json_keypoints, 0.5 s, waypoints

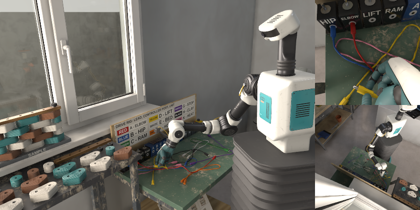R 490 -286 52, 39 57 -72, 21 -82 -54, 0, tips 17 36 105, 19 56 107, 7 44 63, -10 42 56, -22 41 51. Base. Camera 634 899 783, -12 -94 -30, -99 14 -4
{"arm": {"points": [443.8, -354.5, 138.8, 488.2, -277.5, 57.5, 492.4, -293.8, 46.8], "thumb": [17.4, 35.5, 105.5], "index": [19.0, 56.1, 107.4], "middle": [6.6, 44.4, 62.8], "ring": [-9.8, 42.0, 56.1], "little": [-21.7, 40.9, 51.3]}, "base": [0.0, 0.0, 0.000]}

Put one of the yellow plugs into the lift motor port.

{"arm": {"points": [418.8, -371.1, 136.8, 497.3, -312.4, 66.8, 491.8, -325.4, 52.7], "thumb": [20.5, 56.0, 92.0], "index": [23.1, 35.2, 92.3], "middle": [6.6, 43.9, 63.5], "ring": [-9.8, 42.2, 55.7], "little": [-21.0, 40.1, 52.2]}, "base": [0.1, -0.1, 0.000]}
